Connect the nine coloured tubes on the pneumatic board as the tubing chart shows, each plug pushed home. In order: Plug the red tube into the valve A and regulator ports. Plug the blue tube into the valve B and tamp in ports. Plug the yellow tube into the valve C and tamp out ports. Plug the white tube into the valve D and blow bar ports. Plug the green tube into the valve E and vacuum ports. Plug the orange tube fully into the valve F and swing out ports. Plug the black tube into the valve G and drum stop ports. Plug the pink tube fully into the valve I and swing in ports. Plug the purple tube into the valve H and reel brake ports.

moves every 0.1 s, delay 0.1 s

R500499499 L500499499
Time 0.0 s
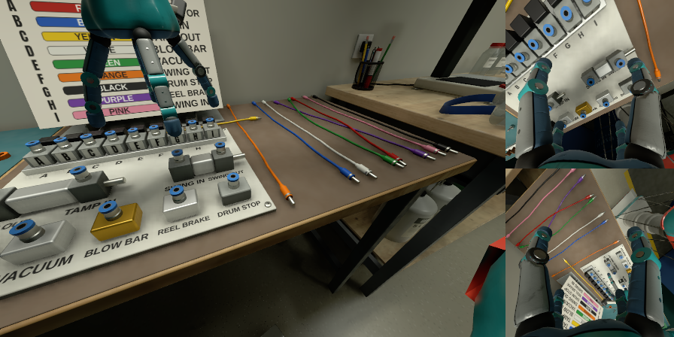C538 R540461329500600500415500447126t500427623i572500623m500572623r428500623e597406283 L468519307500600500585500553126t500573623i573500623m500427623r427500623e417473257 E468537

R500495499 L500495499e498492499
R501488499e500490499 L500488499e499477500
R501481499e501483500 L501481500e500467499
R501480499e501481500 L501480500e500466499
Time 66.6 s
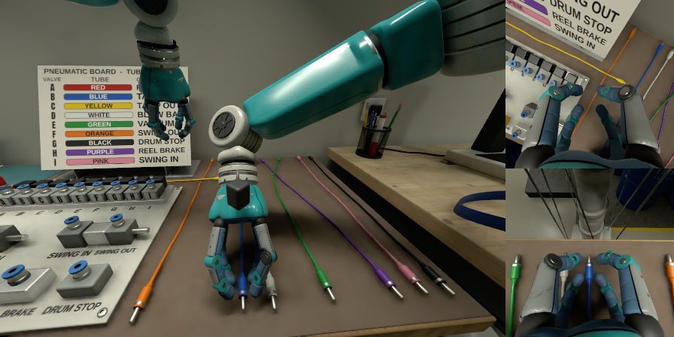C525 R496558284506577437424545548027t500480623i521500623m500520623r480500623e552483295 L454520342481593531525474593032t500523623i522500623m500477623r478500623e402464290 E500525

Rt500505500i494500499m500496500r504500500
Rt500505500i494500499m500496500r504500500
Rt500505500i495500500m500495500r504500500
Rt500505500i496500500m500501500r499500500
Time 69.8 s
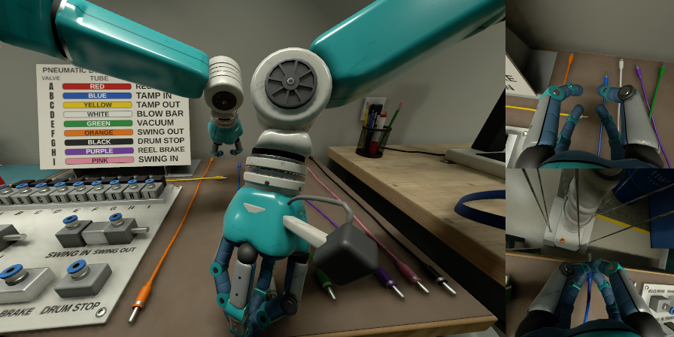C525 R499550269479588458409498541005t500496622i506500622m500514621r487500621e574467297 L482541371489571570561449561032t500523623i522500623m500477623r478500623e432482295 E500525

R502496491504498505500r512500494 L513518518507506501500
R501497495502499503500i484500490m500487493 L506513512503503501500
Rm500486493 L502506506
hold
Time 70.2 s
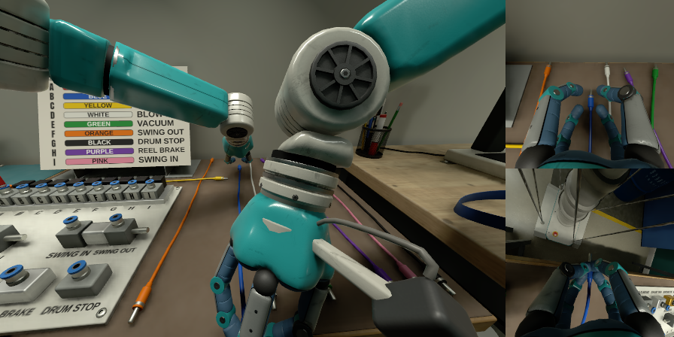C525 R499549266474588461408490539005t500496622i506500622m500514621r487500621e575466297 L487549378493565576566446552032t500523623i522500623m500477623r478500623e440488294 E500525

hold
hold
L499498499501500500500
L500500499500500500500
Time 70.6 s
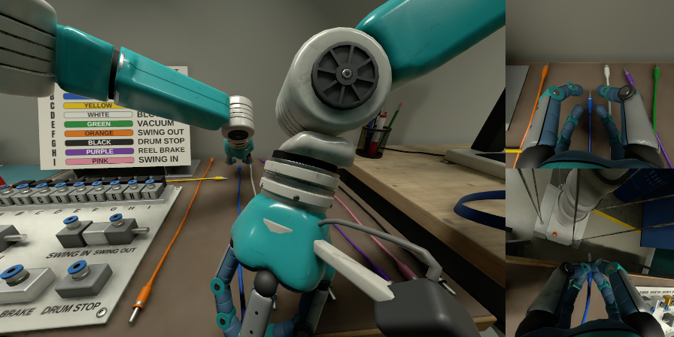C525 R499549266474588461408490539004t500496622i506500622m500513622r487500621e575466297 L487549378493564576566446552032t500523623i522500623m500477623r478500623e439488294 E500525

Rm501487493 L500505502496500499500
Rm501487493 L501511504493500499500
Rm501487493 L500514503493500500500
Rm501487493 L501514501495500500500
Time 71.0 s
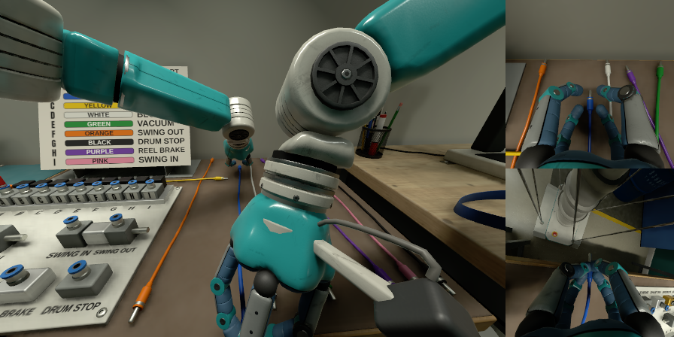C525 R499549266474588461408490539004t500496622i506500622m500513622r487500621e575466297 L487553380493569572566449555032t500523623i522500623m500477623r478500623e444491292 E500525

Rm501487493 L500512500
Rm501487493 L500509499
Rm501487493
Rm501487493 L499502499
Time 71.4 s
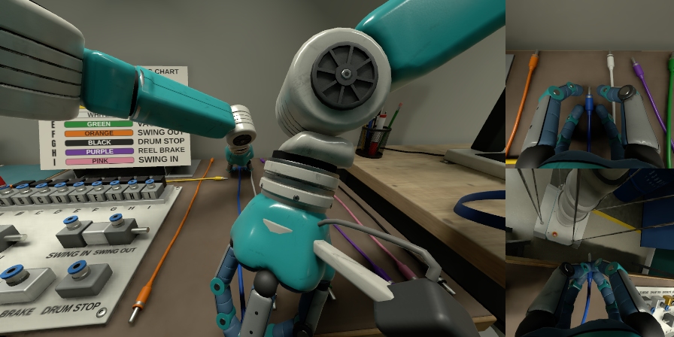C525 R499549266474588461408490539004t500496622i506500622m500513622r487500621e575466297 L487557380493571570566451557031t500523623i522500623m500478623r478500623e447494291 E500525

Rm501487493 Lm500499501
Rm501487493 Lr498500501
Ri485500490m501488493r511501494
Rm501488493r511501494 Lt500495500i495500500m500503501r503500501
Rm501488493r511501494 Lm500504501
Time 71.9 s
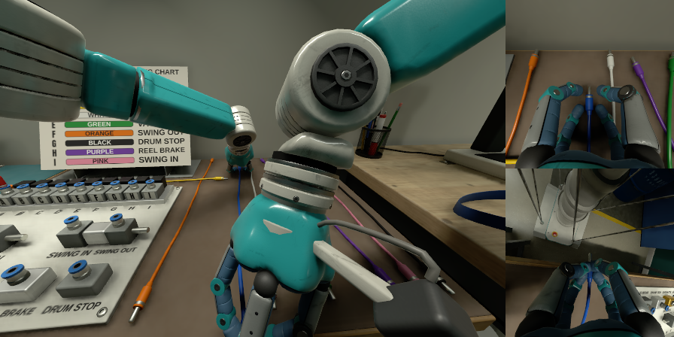C525 R499549266474588461408490539004t500496622i506500622m500513621r487500621e575466297 L487558380493571570566451557029t500522623i522500623m500479623r479500623e447494291 E500525

Rm501488493r511501494 Lt500495500i495500500m500504500r504500500
Rr511501494 Lt500495500i494500500m500505500r505500500
Rr511501494 Lt500495500i494500500m500505500r504500500
Rr511501494 Lt500495500i494500499m500499500r499500500
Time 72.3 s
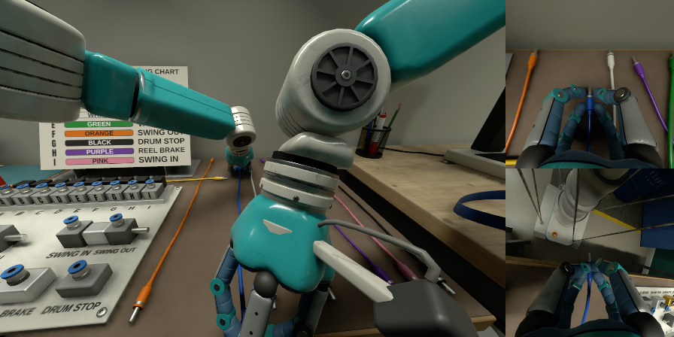C525 R499549266474588461408490539004t500496622i506500622m500513621r487500621e575466297 L487558380493572570566451557017t500515623i515500624m500484623r484500623e447494291 E500525

Rr511501494 Lt500495500i494500500m500499500r498500500
Rr511501494 Lt500495500i494500500
Rr511501494 Lt500495500i495500500
Rr511501494 Lt500495500i494500500
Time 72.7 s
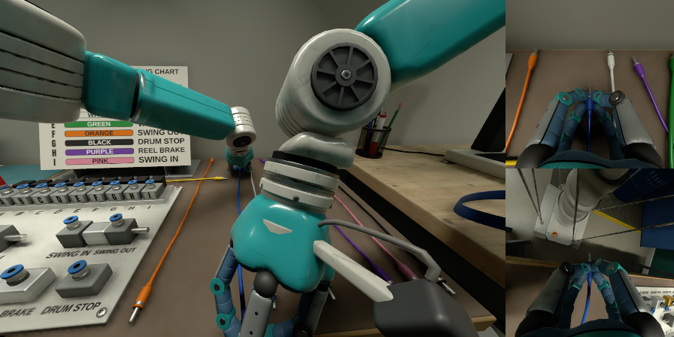C525 R499549266474588461408490539004t500496622i506500622m500513621r487500621e575466297 L487558380493571570566451557012t500509623i509500624m500484623r484500622e447494291 E500525

Rr511501494 Lt500495500i494500500
Rr511501494 Lt500495500
Rr511501494 Lt500497498i494500496m500504498r503500499
Rr511501494 Lt500492494i487500490m500511494r511500495
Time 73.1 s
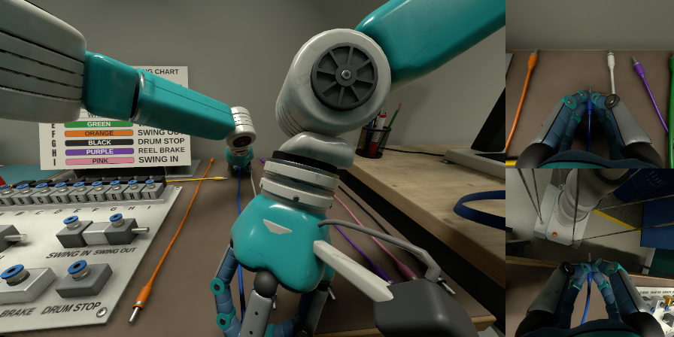C525 R499549266474588461408490539004t500496622i506500622m500513621r487500621e575466297 L487558380493571570566451557009t500507624i507500625m500484623r484500622e447494291 E500525

Rr511501494 Lt500487490i479500484m500519489r518500490
Rm501488494r511501494 Lt500485489i477500483m500521488r520500488
Rm501488494r511501494 Lt500490494i485500490m500513494r513500494
Rm501488494r511501494
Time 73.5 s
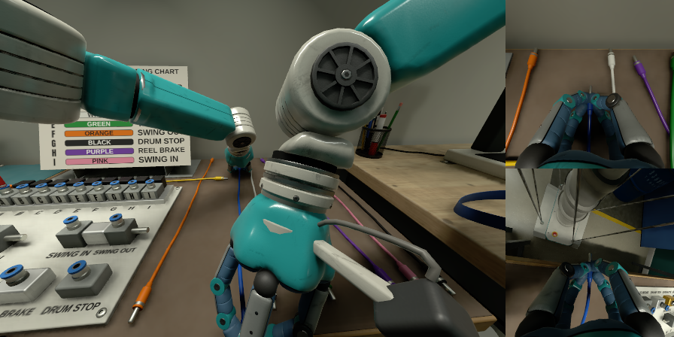C525 R499549266474588461408490539004t500496622i506500622m500513621r487500621e575466297 L487558380493572570566451557004t500505622i505500623m500487621r486500621e447494291 E500525

Rm501488493r511501494 Lr513500494
Rm501488493r511501494 Lr513500493
Rm501488493r511501494
Rm501488494r511501494
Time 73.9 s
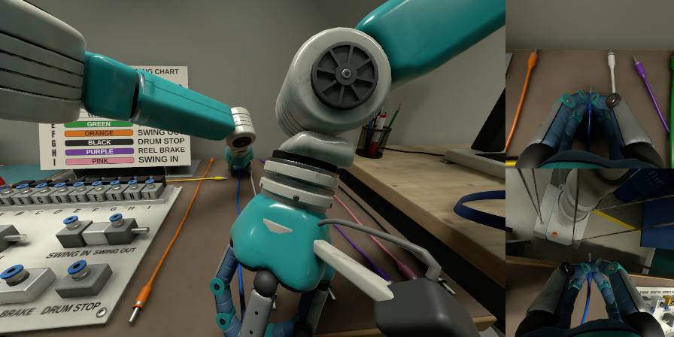C525 R499549266474588461408490539004t500496622i506500622m500513621r487500621e575466297 L487558380493571570566451557005t500506622i505500623m500487622r486500622e447494291 E500525

R500498499m501488494r511501494 L500496498
R500494499m501488494r511501494 L500489496
R500489499501499500500m501488493r511501494 L500481493500500499500m500513493
R500484500502499500500m501488493r511501494 L501473489499499498500
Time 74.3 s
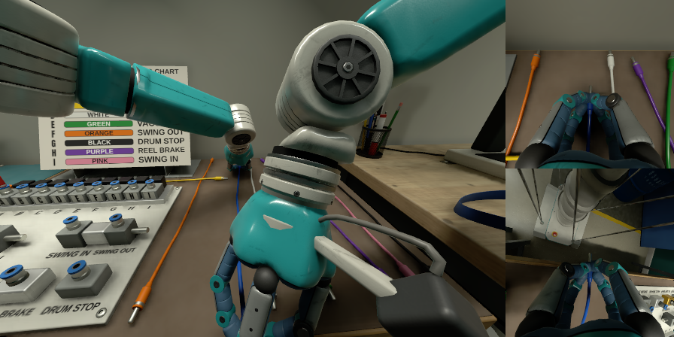C525 R499547266474588461408490538004t500496622i506500622m500513621r487500621e576464296 L487555378494572570566450557005t500506622i505500623m500487622r486500622e443491293 E500525

R500481502503499501500m501488493r511501494 L501468488497497497500
R501482504504499501500m501488494r511501494 L501471490494495494500
R503486505506499501500m501488494r511501494 L500478493492493492500
R503489506507498502500m501488494r511501494 L498484496491491490500
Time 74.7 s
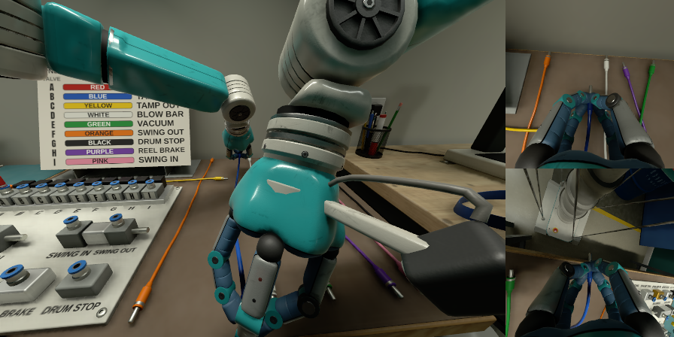C525 R500540268473590466408486536004t500496622i506500622m500513621r487500621e577458295 L488543374495577563557450565005t500506622i505500623m500487622r486500622e437483295 E500525

R502491507508498502500m501488494r511501494 L497487498490489489500
R502492508508498502500m501488494r511501494 L497488498489489489500
R503492508508498501500m501488493r511501494 L499488498489490488500
R503492507508498501500m501488493r511501494 L498488498489489488500
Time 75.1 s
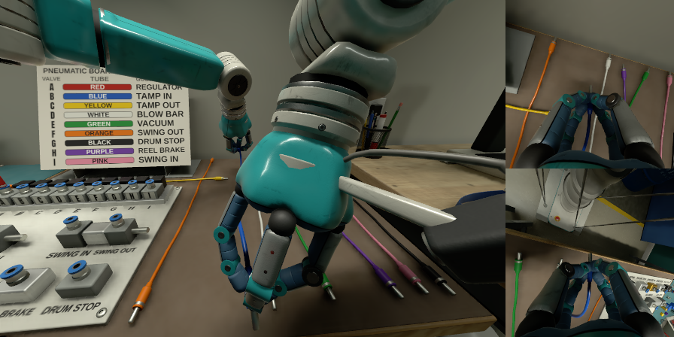C525 R501537272472593476407480531004t500496622i506500622m500513622r487500621e579452294 L487539374500587550537453580005t500506622i505500623m500487622r486500622e437482295 E500525

R503492507509498502500m501488493r511501494 L498488498489489489500
R503492508509498502500m501488494r511501494 L498488498489490489500
R503491508508498501500m501488494r511501494 L497488498489490489500
R502491507508498501500m501488494r511501494 L497488498490489489500
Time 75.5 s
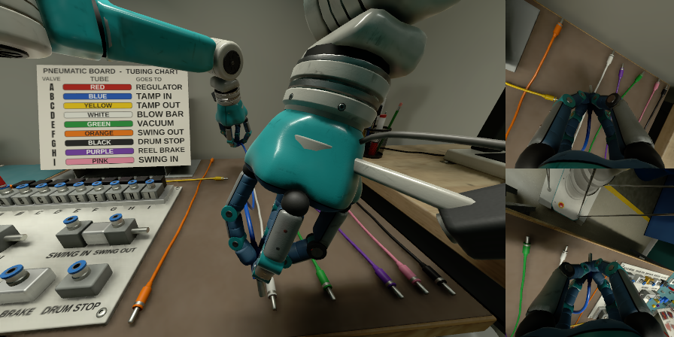C525 R502534276470594487407474525004t500496622i506500622m500513622r487500621e580447292 L486534373509593536516463592005t500506622i505500623m500487622r486500622e438480295 E500525

R503492507508498502500m501488493r511501494e502487495 L498488498490489489500
R503492507508497502500m501488493r511501494 L498488498489490488500
R503491508508497502500m501488493r511501494 L498488497489490488500
R504491511509498502500m501488493r511501494 L496488493490488490500
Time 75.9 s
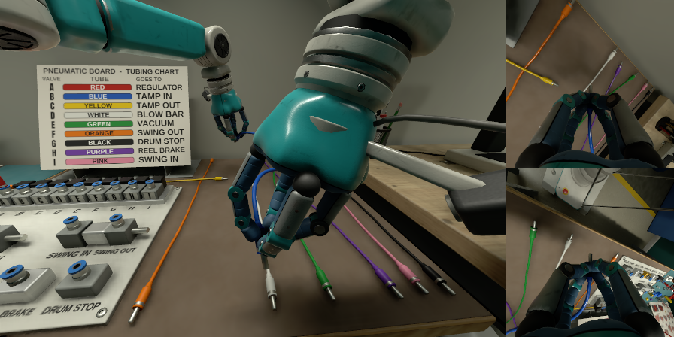C525 R503531280467594497407468518004t500496622i506500622m500513621r487500621e581442290 L485530372521595523495478597005t500506622i505500623m500487622r486500622e441478295 E500525

R505491515509498501500m501488493r511501494 L494487487491487490500
R506490520508498501500m501488493r511501494 L491485479492486491500t500493496i488500493m500509496r510500496e455500502
R507489524508497502500m501488494r511501494 L490484473493485492500t500495497i490500495m500507497r507500497
R508488526509497502500m501488494r511501494 L490484468493485492500t500494496i489500493m500508496r508500496
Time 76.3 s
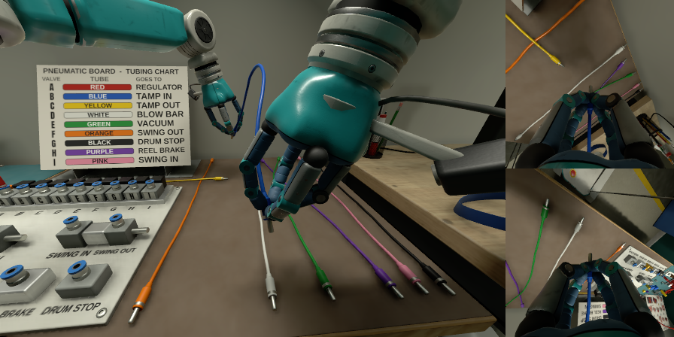C525 R506528289465593508407464511004t500496622i506500622m500513621r487500621e586439288 L482524364530594517473491596005t500506622i506500623m500487622r485500622e425478295 E500525

R509488528509497501500m501488494r511501494 L490483466493484492500t500492495i486500491m500511494r511500494
R508488529509497501500m501488493r511501494 L489482466493484493500t500490494i484500490m500513493r514500493
R507488529508497502500m501488493r511501494e511496494 L489482466492484493500t500489493i483500488m500515491r516500491
R508488529508498502500m501488493r511501494 L489482466492484493500t500487492i481500486m500516490r518500490
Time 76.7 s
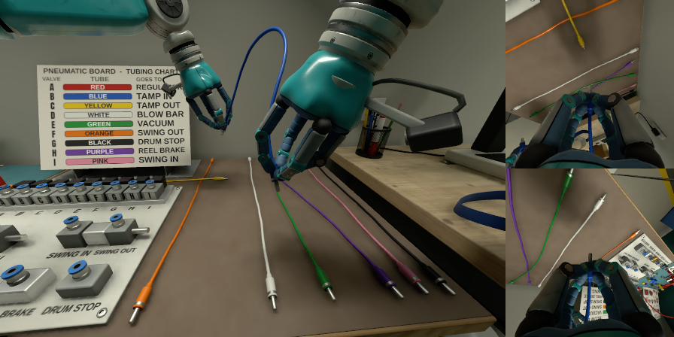C525 R509523302462591518408461502004t500496622i506500622m500513621r487500621e592438286 L478517349536592516450505586005t500506622i505500623m500488621r485500622e406479292 E500525

R508488528509498502500m501488494r511501494 L489483466493484493500t500486491i479500485m500518489r519500488e466497487
R508488529509497502500m501488494r511501494 L489483466493484492500e469496487
R508488529508497502500m501488494r511501494 L490483466493484492500e471497486
R509488529508498501500r512500494 L490483467493484492500t500488493i482500488m500515491r516500491
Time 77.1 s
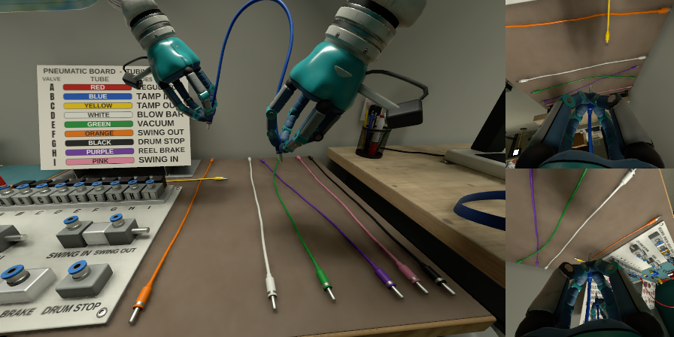C525 R512518315458587527409458493004t500496622i506500622m500513622r487500621e597438284 L473510335543589516432520571004t500506622i505500622m500488621r486500621e392477286 E500525

R508488528509498501500 L489484467493485493500t500487492i480500486m500517490r518500490
R507487527509497502500 L489484468493485493500t500491495i485500491m500512494r512500494
R507489524507497502500 L490485471493486494500
R506491519505498501500 L493488479495490495500
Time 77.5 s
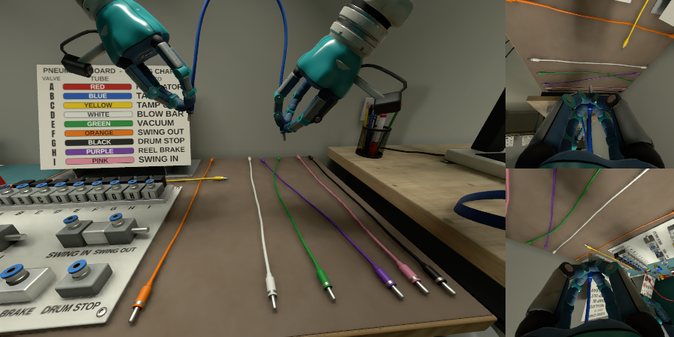C525 R516514328455582536411458484004t500496622i506500622m500513622r487500622e600439283 L469504322548586518421533551005t500506622i505500623m500488622r486500622e382476278 E500525

R504494512504499501500 L496492486497494497500t500494497i490500495m500507497r507500497
R501496505 L498495493498497499500
L500497497t500493496i489500493m500508496r509500496
R500498499 Lt500491495i487500491m500511494r511500494
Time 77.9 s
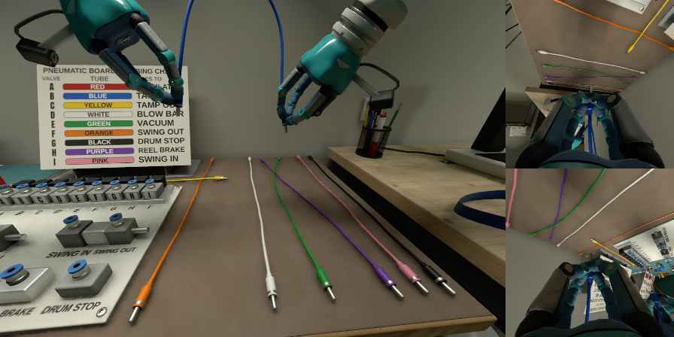C525 R516512331454580538411457482004t500496622i506500622m500513622r487500622e601440283 L468502318549585518419537545006t500506623i505500623m500487622r485500622e379475276 E500525

Lt500490494i484500490m500513493r514500493
Lt500488492i482500488m500515491r516500491
Lt500487492i481500487m500516490r517500490
Lt500486491i479500485m500518489r519500489
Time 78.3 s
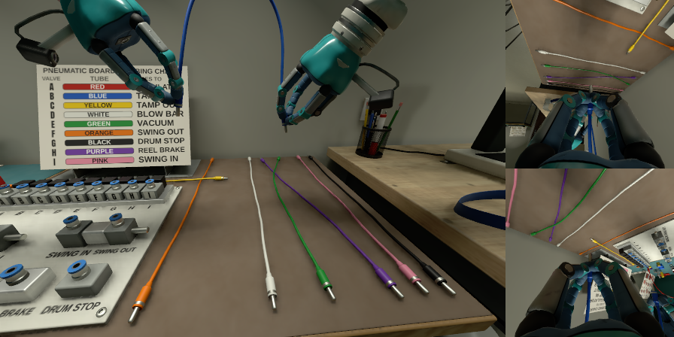C525 R516512331454580538411457482004t500496622i506500622m500513622r487500622e601440283 L468502318549585518419537545005t500506622i505500622m500488621r486500622e379475276 E500525

Lt500492495i487500492m500510495r511500495 B500500502
Lt500491495i486500491m500511494r511500494 B500500509
Lt500490494i485500490m500512493r513500493 B501500520
R499498498 L499498498t500489493i483500489m500514492r515500492 B502501532
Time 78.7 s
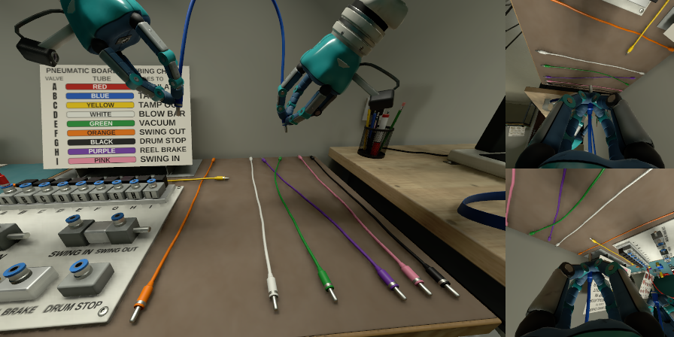C525 R517512331454580538411457482004t500496622i506500622m500513622r487500622e601440283 L468502318549585518419537545005t500506623i505500622m500488622r486500622e379475276 E500525

Lt500487492i481500487m500516490r517500490 B502502542
R499499500 L499499500t500486491i479500485m500518489r519500489 B502503550
L499499500t500488492i482500487m500516491r516500491 B503505557
R499498500 Lt500490494i486500490m500512493r513500493 B504506564
